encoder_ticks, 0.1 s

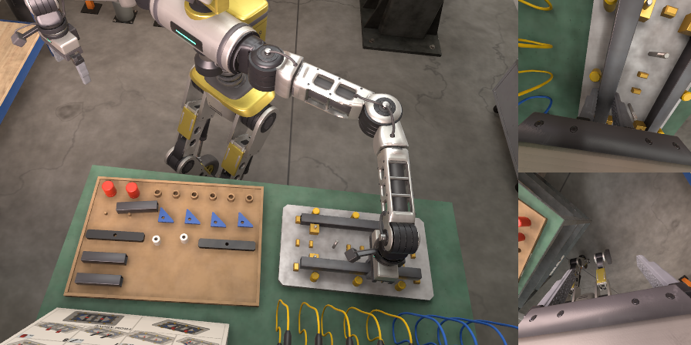R joints 83 53 -57 123 -78 115 -109, 343 -212 226, 0 0 -100, 0 -100 0, 110. L joints 88 107 -98 68 -86 81 -94, 186 710 69, 0 0 -100, -81 -59 0, 25. Torso joints 407. Base. Camera 639 666 1032, -42 -31 -85, -66 75 6
2993,2656,1401,3448,1162,3358,809,110,3046,3268,937,2819,1073,2973,984,25,407,0,0,2048

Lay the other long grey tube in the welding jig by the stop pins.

2992,2657,1401,3448,1162,3358,808,110,3048,3271,932,2814,1081,2967,974,1,407,0,0,2048
